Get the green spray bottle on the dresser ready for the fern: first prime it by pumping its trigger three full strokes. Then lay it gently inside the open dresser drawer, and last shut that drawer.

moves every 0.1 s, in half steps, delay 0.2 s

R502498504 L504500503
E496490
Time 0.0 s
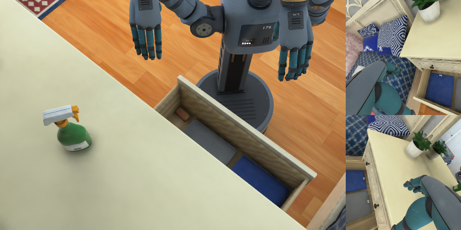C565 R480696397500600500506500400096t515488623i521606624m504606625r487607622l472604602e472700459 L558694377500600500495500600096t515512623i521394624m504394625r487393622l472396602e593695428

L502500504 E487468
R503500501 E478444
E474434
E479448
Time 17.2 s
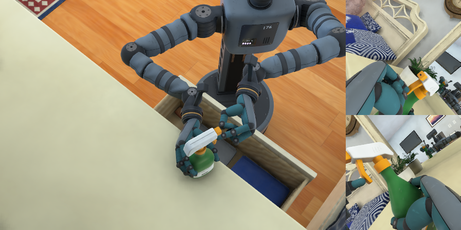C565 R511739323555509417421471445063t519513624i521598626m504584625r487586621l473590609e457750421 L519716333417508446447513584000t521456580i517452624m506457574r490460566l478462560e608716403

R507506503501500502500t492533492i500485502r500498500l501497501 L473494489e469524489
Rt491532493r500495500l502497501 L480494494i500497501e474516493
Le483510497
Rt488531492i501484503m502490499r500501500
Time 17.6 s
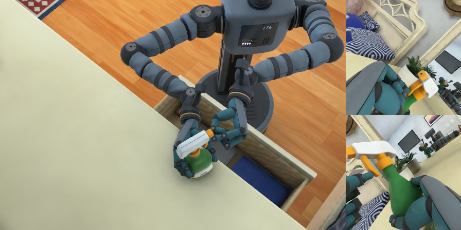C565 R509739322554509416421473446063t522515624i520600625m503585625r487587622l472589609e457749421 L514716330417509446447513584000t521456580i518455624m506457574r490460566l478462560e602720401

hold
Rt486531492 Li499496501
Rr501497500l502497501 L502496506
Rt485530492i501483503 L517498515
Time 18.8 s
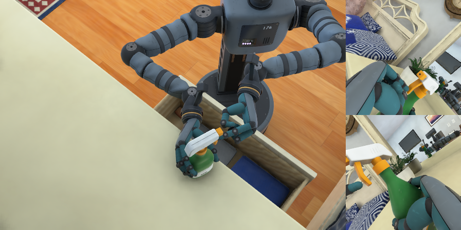C565 R511739323555509417421472445064t514512624i523596626m505584626r488588622l474592608e457749421 L520717334416508446447513584000t521456580i517450625m506457574r490460566l478462560e610720401

Rt493534492i499488502r500499500 L463492488
L467492490
L475492495i500498501
Rt487531492i501484503m502489499
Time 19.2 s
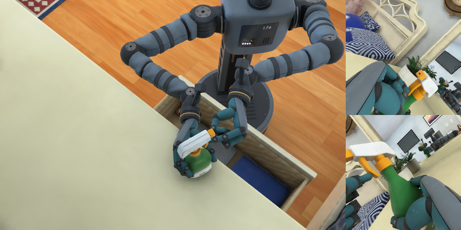C565 R509739323554509416420473446064t519514624i521600625m504586626r487587622l473591609e457749422 L514716330417509445446513583000t521456580i518455623m506457574r490460566l478462560e602721400

L501498509
Rt484530491m502488498r501498500 L522502519
L538504525
L544506526i499498501
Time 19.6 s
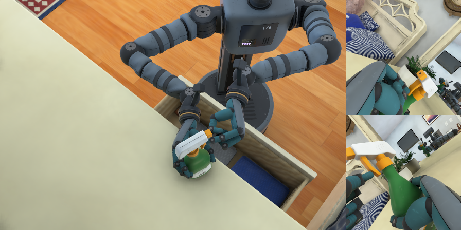C565 R509739323554509416420474445064t519515624i521601625m504586626r487587622l473590609e457749422 L514716330417509445446513583000t521456580i518455623m506457574r490460566l478462560e600721400

Rt489533491i500486502m501491499 L533504521i499498501
Rt493534492i499489502m501493500r500499500l501495502 L517500511
L498498501
Rt495535492 L480496492
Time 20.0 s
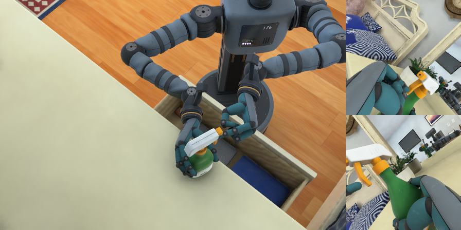C565 R511739323555509417421472445063t512512624i523596626m505584625r488587622l474592608e457749421 L521717335416508446447513584000t521456580i517452625m506457574r490460566l478462560e610721400

L467496486e460500500
Rr500498500l501493502 L461494485
L462492486
Rt492532492i499485502m501490498 L469492489i500498501
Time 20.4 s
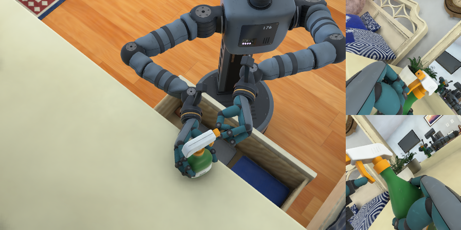C565 R510739323554509416421473446064t515513624i522599625m505585626r488587622l473592608e457749421 L517716332417509446447513584000t521456580i517453624m506457574r490460566l478462560e606720400

Rl501497501 L477492494
Rt488530492m501488498 Li499496501
Rt499532492i500478504m500490499l500499500 L500498507
L524502518
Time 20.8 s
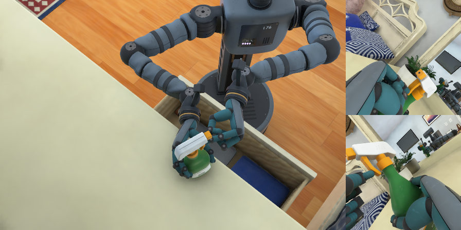C565 R508739322554509416420474446063t519516624i521601624m504587625r488587622l473591609e457749422 L512715329417509445447513584000t521456580i518455623m506457574r490460566l478462560e599721401

L543504525
L549508527i499495502
Ri498481502m501493499r500501500l500497501 L543506522i499495502
Rt501535492i498484502r500503500 L525502512i499497501
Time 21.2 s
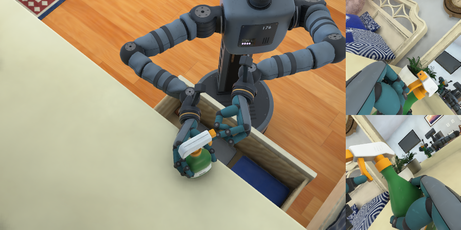C565 R510739323555509417421472445063t518513624i522598626m504584625r488587622l473591608e457749422 L518716333416508446447513584000t521456580i518454624m506457574r490460566l478462560e605720400

Li500499500
Rt502535492i498486502m500494499r500497500 Li500502499
hold
L519496507i500502500
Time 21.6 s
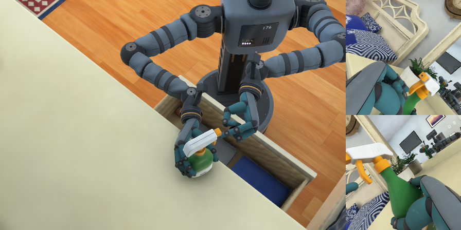C565 R510739323554510417422470446063t517512624i522597626m504584625r488589622l473591608e457749421 L522717335416508446447513584000t521456580i517451625m506457574r490460566l478462560e611720401

Rt503535492i497484502r500502500 L551486516i500502500
R508490504 L576476517
R511462509 L583470506i500499500e570488523
R524444525t504535492i498485502r500497500 L579464493e564488525
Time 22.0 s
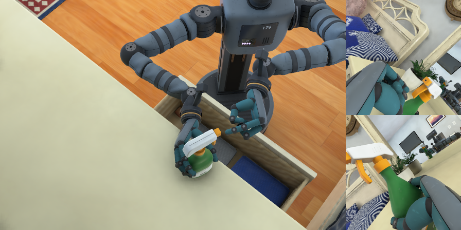C565 R510739323554510417422470446063t518513624i522597626m504584625r488587622l472591609e457749421 L529715337416508446447513584000t521456580i517453624m506457574r490460566l478462560e616719402

R546452556 L578462492i500498501e559494524
R565476577 L578464492e555498526
R573490581t502536491r500503500l502499500 L579466489
R572498580504500502500 L564472492
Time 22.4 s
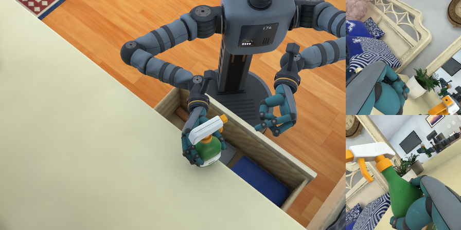C565 R517731331554510417421472445063t519512624i520597626m503584625r488586622l471590609e457746421 L546708335416508446447513584000t521456580i518454624m506457574r490460566l478462560e631717407

R569514579512500504500 L534486497
R557526572522500507500t501535492r500496500
R541538559530502509500
R527546545534502511500
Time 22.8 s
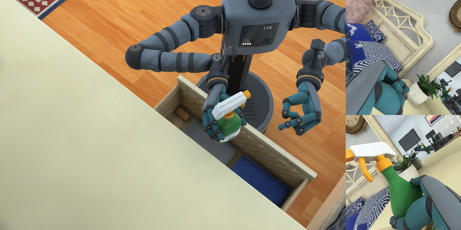C565 R532734348554516417422474444063t520513624i520597626m503584625r488589622l472589609e462744415 L557703334416509446447513584000t521456580i518453624m506457574r490460566l478462560e640717412

R516548532535502513500m501495499r500503500l502500500e518482483
R509548525537502512500e514484488
R506548520537502512500e514490488
R505548518535502513500t501536491i500485502r500496499l502499500e513494487
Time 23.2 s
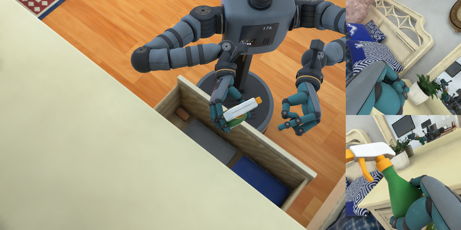C565 R536745357550541423422482440063t519513624i520597626m503584625r488587622l472590609e467740409 L556703333416509446447513584000t521456580i518453624m506457574r490460566l478462560e640717412

R502550518535500513500e514498488
R500556519536500515500e509502489
R499560520536500515500t503535491m501494499r500503500l501500500e508506490
R493564522534498516500e503510493
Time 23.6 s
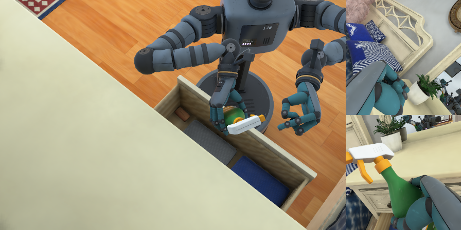C565 R537757361544564437423492437063t518513624i520597626m503585625r487586621l473590609e470738407 L556703333416508446447513584000t521456580i518453624m506457574r490460566l478462560e640717412

R488568522534496516500e496516498
R482574524533494517500r500497500l500498501e491522504
R477582527531490518500t503534492m501493500r500495500l500497501e485528510
R473584528528488517500e478530514
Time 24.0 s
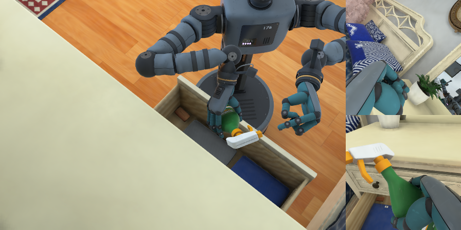C565 R534774366537583457425500434063t518514624i520598625m503585625r487589621l473591608e471740406 L556703333416509446447513584000t521456580i518453624m506457574r490460566l478462560e640716412

R468586528525486517500t503534492r500502500e477532520
R464586529524484518500e473532525
R459586529521484517500e472532530
R458586530517482515500m501493499r500497500l501500500e469528537
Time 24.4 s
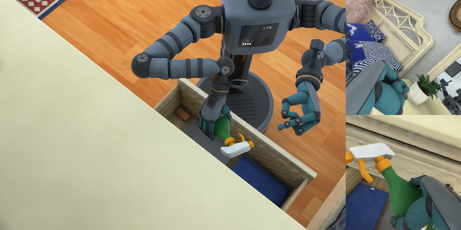C565 R529791371529593477430504429063t519514624i520598625m503585625r487587621l472590609e466747409 L556703334416508446447513584000t521456580i518453624m506457574r490460566l478462560e640717412

R456586531514480515500
R458584530514480515500
R459588529514482515500r500502500l500497501
R463590524514484515500
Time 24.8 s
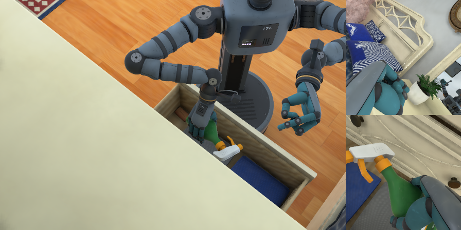C565 R517814379519598496442508419063t520514624i520598625m503585625r487587621l473591609e460754417 L556703333416509446447513584000t521456580i518453624m506457574r490460566l478462560e639717412

R467592519513484513500e498522508
R471592514510484512500t501535491r500497500e504522499
R475594509509486511500e512528490
R483596504508490509500e519534478
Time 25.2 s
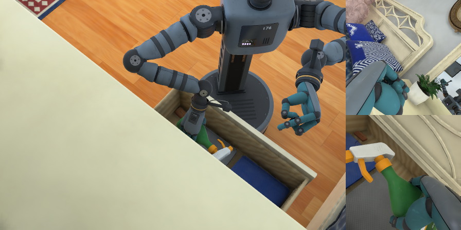C565 R509835384509599508452512413063t520514624i520598625m503585625r487588621l472590609e457760422 L556703333416509446447513584000t521456580i518453624m506457574r490460566l478462560e639717412

R489598498507492507500t500534492r500502500l500499500e526540471
R493594493503492505500e532542472
R496588493503494505500e534542475
R499578496502496503500r500498500l500501500e533540478
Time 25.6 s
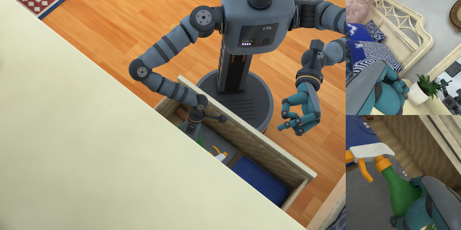C565 R505855384502599515458515411063t520514624i520598625m503585625r487587621l472590609e461767418 L556703333416509446447513584000t521456580i518453624m506457574r490460566l478462560e640717412

R502562499r500496500e528536484
R500540500
R501516502i499485502r500501500l501497501
Rr500503500
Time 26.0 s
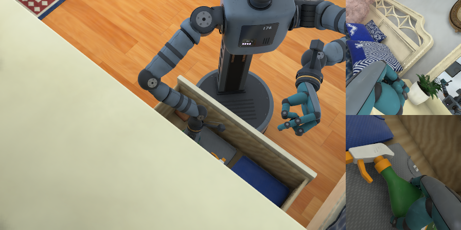C565 R504874383499598518461516409063t519514624i521598625m503585625r487587621l472591608e468776413 L556703333416509446447513584000t521456580i518453624m506457574r490460566l478462560e640717412

hold
Rr500498500
Rr500495500
hold
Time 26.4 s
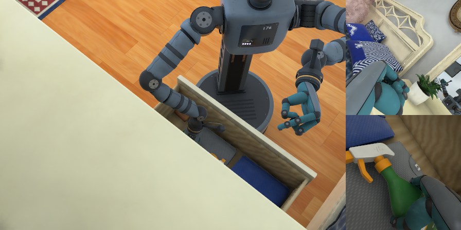C565 R504876383499599517460515409062t520514624i521597625m503585625r487589622l472591609e469778413 L556703333416509446447513584000t521456580i518453624m506457574r490460566l478462560e640717412

R499496498r500502500
hold
hold
Rr500498500
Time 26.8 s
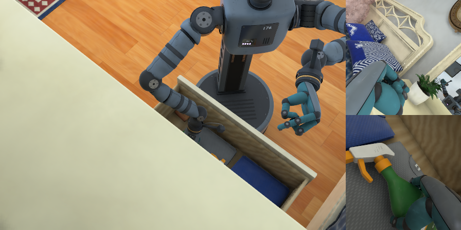C565 R504876383499599517460515409062t520514624i520597625m503585625r487587622l472590609e469778413 L556703333416509446447513584000t521456580i518453624m506457574r490460566l478462560e640717412

Rr501496500
R501496502498500501500
R501500502496500505500t500534492i499486502r500502500
R501504502491500508500
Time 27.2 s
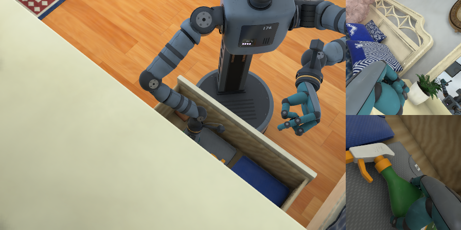C565 R504876383499599517460515409062t520514624i520597625m503585625r488586622l472590609e469778413 L556703333416509446447513584000t521456580i518453624m506457574r490460566l478462560e640717412

R501508502489500509500
R500510500489500509500r500497500
R501496502500500500500
hold
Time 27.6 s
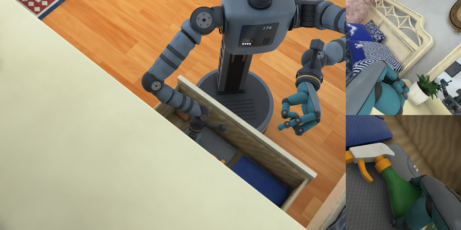C565 R504877383493599511460507409062t520514624i520597625m503585625r487588622l472590609e470780413 L556703334416508446447513584000t521456580i518453624m506457574r490460566l478462560e640717412

Rt499534492r500502500
hold
hold
Rr500497500
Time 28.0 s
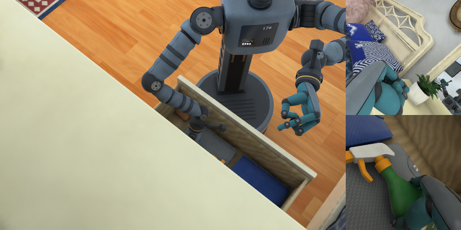C565 R504877383494599512460509409062t520514624i520597625m503585625r487587622l472590609e470781413 L556703333416509446447513584000t521456580i518453624m506457574r490460566l478462560e640717412

Rt499532492i499487502
R500498500t499516498i500494501m501497500r500499500l500499500
Rt500499500i500500501m500500501r500502500l500501500
R501498502i500501500m500501500r500503500
